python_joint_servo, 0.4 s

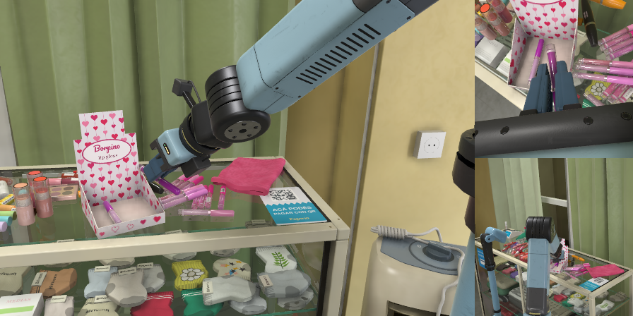R joints -75 16 9 113 -69 0 -112, 235 718 1079, 5 78 -63, 100 -9 -3, 11. Camera -214 253 1324, 79 52 -33, 56 -83 3
arm.servo_j([-1.315, 0.285, 0.162, 1.973, -1.199, -0.003, -1.959])
arm.gripper.move(0.011)

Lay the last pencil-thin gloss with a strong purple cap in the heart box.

arm.servo_j([-1.239, 0.364, 0.392, 1.830, -1.019, 0.409, -1.952])
arm.gripper.move(0.000)
